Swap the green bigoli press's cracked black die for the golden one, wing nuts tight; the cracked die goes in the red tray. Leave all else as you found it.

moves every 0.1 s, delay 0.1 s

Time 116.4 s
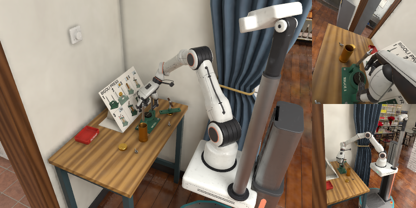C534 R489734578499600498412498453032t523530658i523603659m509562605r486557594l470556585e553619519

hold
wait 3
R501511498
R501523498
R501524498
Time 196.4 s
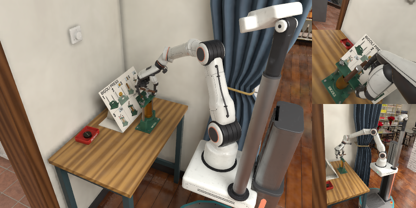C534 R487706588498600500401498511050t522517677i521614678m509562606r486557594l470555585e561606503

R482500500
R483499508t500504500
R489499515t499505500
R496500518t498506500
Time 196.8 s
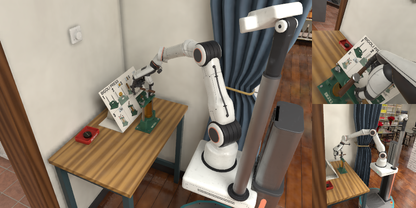C534 R479706591499600500401499511051t524516677i521614678m509562606r486557594l470555585e557608506

R504500516
R508499512t495503499
R507499505
R504499501t495498499
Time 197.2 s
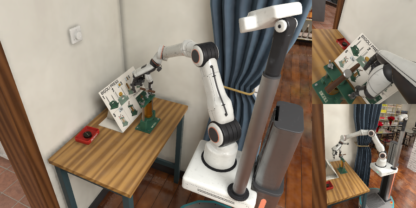C534 R480706596498600500401498512043t522524676i521614678m509562606r486557594l470555585e557610510

Rt497496500
Rt497495500
Rt498495500
Rt498494500
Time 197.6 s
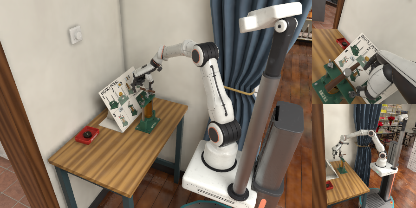C534 R481706596498600500401498511045t520522676i521614678m509562606r486557594l470555585e557610509

hold
Rt499494501
Rt500495501
Rt500495500
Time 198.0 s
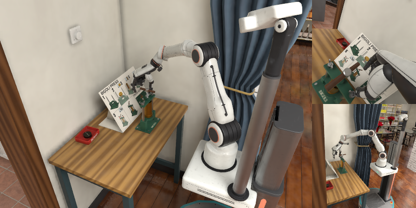C534 R481706596498600500401498511048t520519677i521614678m509562606r486557594l470555585e557610510

R505499500
R511499503t501496500
R517499503
R520500497
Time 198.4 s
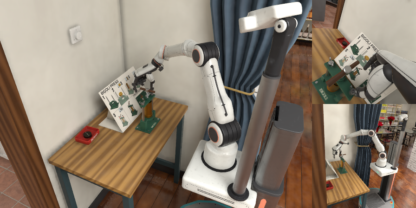C534 R483706597498600500401498511048t520518677i521614678m509562606r486557594l470555585e557610510

R517500489
R510499483
R502499480t502498500
R494499480t503499500
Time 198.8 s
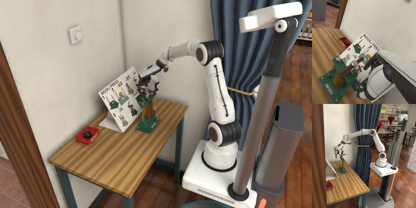C534 R489706591498600501401498511052t519515677i521614678m509562606r486557594l470555585e561607505

R489499484t504500500
R484499491t504502500
R481499498t504504500
R483500507t503506500
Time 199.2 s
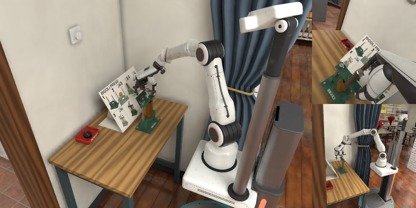C534 R483707588498600500401498511055t522512677i521614678m509562606r486557594l470555585e559606504

R487500513t501508500
R494500518t499509500
R503500519t496508500
R512500516t494506500
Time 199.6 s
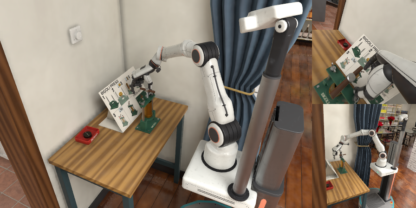C534 R479706594499600500401499512046t527520677i521614678m509562606r486557594l470555585e556610509

R517500511t493502499
R520499504t493498499
R521499496t495495500
R518500488t497491501
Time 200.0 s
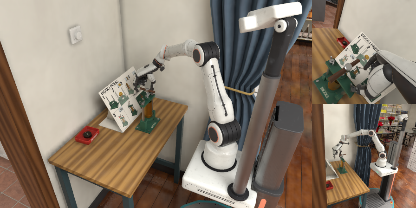C534 R486707596498600500401498511041t519526676i521614678m509562606r486557594l470555585e559609509

R511500483t499491501
R502499480t502492500
R493499480t505495500
R487499485t507497500
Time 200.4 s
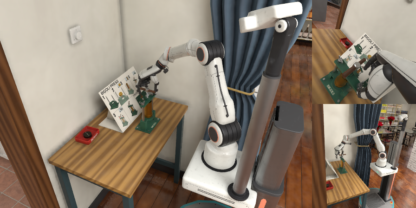C534 R488707589498600501401498511052t516514676i521614678m509562606r486557594l470555585e561606504

R483498491t507501501
R481498500t506504501
R482499507500500500500t504508500
R487500514t502510500
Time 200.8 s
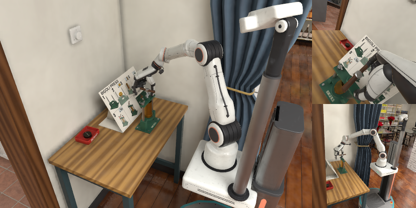C534 R481707589499600500401499511056t525510677i521614678m509562606r486557594l470555585e558607505

R495500518t498511500
R504500519t495509500
R511500517t493507500
R517500511t491503499
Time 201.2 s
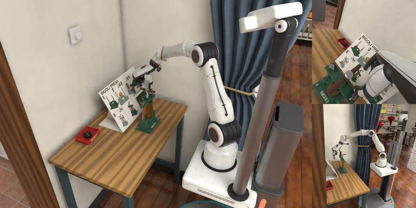C534 R481707596499600500401499512043t527524677i521614678m509562606r486557594l470555585e557611510

R520500503
R520499495t494495500
R516499488t497490501
R510500482t499489501
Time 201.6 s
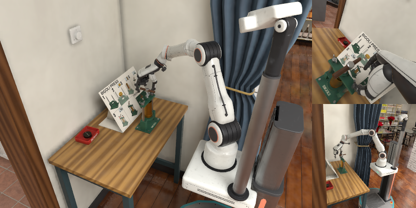C534 R488707595498600501401498511042t516525676i521614678m509562606r486557594l470555585e560608507

R501500480t502490501
R491499481t506493501
R486498486t507496500
R482499493t508501500
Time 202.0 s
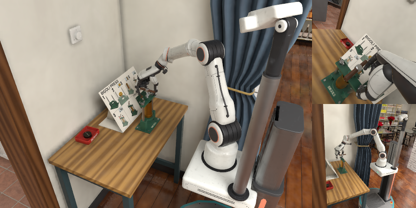C534 R486707588498600501401498511055t517511677i521614678m509562606r486557594l470555585e560606503

R481499501t507505500
R483499509t505508500
R488499514t502511500
R497499518t498511500
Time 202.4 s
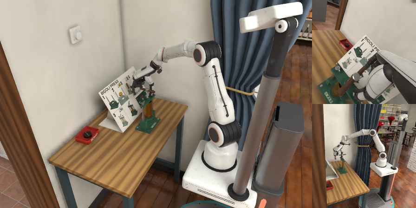C534 R479707591499600500401499511054t528513677i521614678m509562606r486557594l470555585e557609506

R505500519t494510500
R513500516t492507500
R518500510t491503500
R520500502t491498500
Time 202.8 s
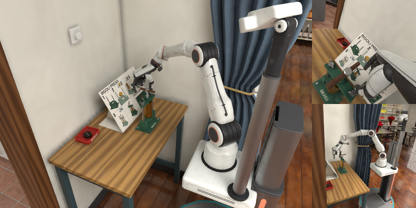C534 R483707597499600500401499511039t523528676i521614678m509562606r486557594l470555585e557610510

R520499494t494493500
R516500487t496489500
R508499482t500489500
R498499480t503491500
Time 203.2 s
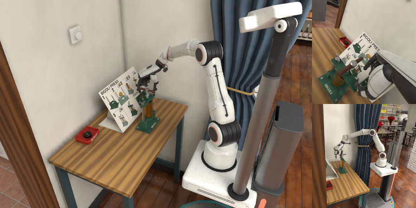C534 R489707593498600501401498511046t513521676i521614678m509562606r486557594l470555585e561607506

R491498482t506494501
R488499488t507497501
R487499494t508501501
R488499499t507505501
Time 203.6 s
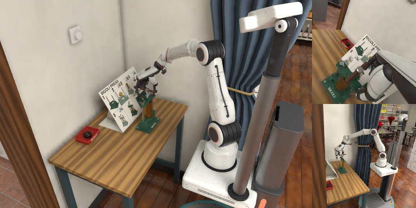C534 R485707588499600500401498511056t518511676i521614678m509562606r486557594l470555585e560606503

R491499502t505507500
R492498502t503511500
R493498502t502515500
R494498502t501519500
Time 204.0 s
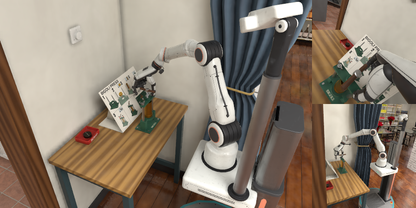C534 R482707589499600500401499511059t525508677i521614678m509562606r486557594l470555585e558607504

R496499502t499519500
R496499501t497520499
Rt496522499
Rt495523498
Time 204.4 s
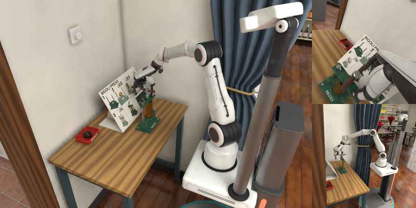C534 R482707589499600500401499512057t526510677i521614678m509562606r486557594l470555585e558607505

Rt495524498
Rt494524498
Rt494525498
Rt493525498
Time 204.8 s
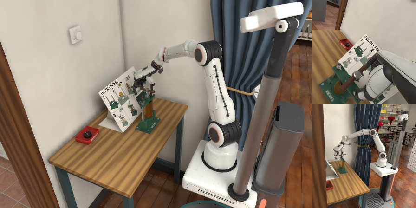C534 R482707589499600500401499512054t525513677i521614678m509562606r486557594l470555585e558607505

Rt493526497
Rt493525497
Rt492525497
hold
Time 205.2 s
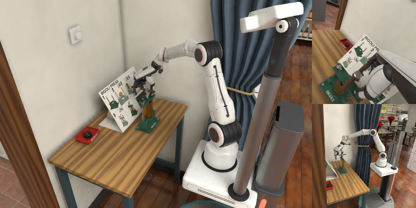C534 R482707589499600500401499512051t524516677i521614678m509562606r486557594l470555585e558607505

R497498500t492525497
R501496496t492525496
R502490494
R501482495t495522496
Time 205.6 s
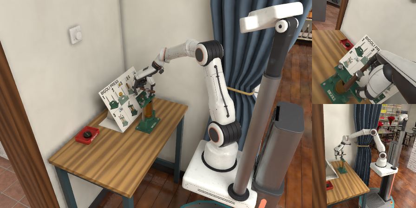C534 R484706587499600500401499512044t520523676i521614678m509562606r486557594l470555585e559606503

R501473498t496514498
R501468499t500495502
R508461500500500503500t504482503
R520455500501502508500t505480503
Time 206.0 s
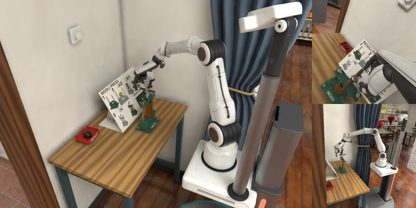C534 R484693586497600501401497511034t518533675i521614678m509562606r486557594l470555585e562603498

R537458501503504515500t503481501i500505500
R553469501504506522500t502483500i501510500
R560482502503507524500t501483500i501515500
R559487502503507524500t500486500i500513500
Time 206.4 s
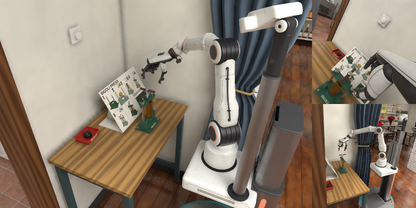C534 R503678587468594508407467518063t521509677i522625678m509562606r486557594l470555585e574597486

R550494501503506521500t500492500
R541504501502505516500
R527513501501503510500
R514518500500502505500
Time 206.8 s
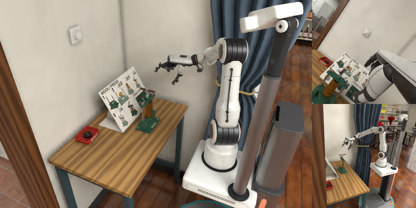C534 R520678588446582517421443522075t521501677i521632678m509562606r486557594l470555585e579597484

R504515500
R501508500499500500500
R500502499
hold
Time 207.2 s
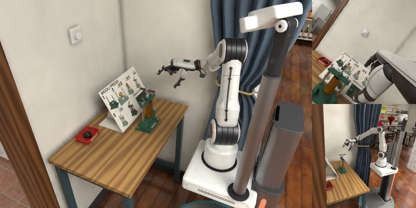C534 R521682588444581516422442523075t521501677i521632678m509562606r486557594l470555585e580598487

hold
hold
hold
hold
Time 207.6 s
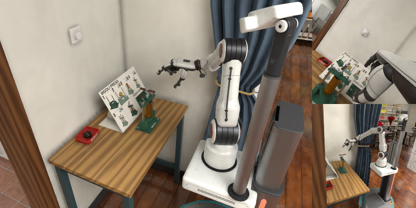C534 R521682588445582516422442523075t521501677i521632678m509562606r486557594l470555585e580598487

hold
hold
hold
hold
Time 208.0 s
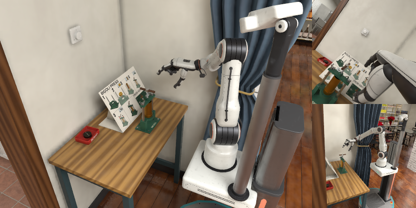C534 R521682588445582516422442523075t521501677i521632678m509562606r486557594l470555585e580597487

done
